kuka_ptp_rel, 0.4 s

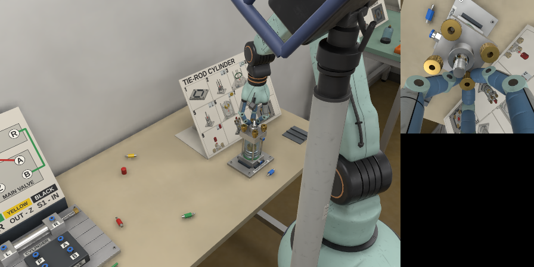R joints 16 22 111 1 43 -26, 436 -125 160, 0 0 -100, 99 16 0, 13, tips 0 -14 146, 14 5 146, -11 9 145. Torso joints 320. Base. Camera -307 653 916, 64 -47 -61, -60 -80 0

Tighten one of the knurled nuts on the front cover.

PTP_REL {A1 0.01, A2 -0.10, A3 0.14, A4 0.00, A5 -0.07, A6 -0.01}
GRIP(21.0)
SET_thumb({thumb_x 0.0, thumb_y -16.8, thumb_z 6.3})
SET_index({index_x 19.9, index_y 7.1, index_z 8.3})
SET_middle({middle_x -15.3, middle_y 11.9, middle_z 8.3})
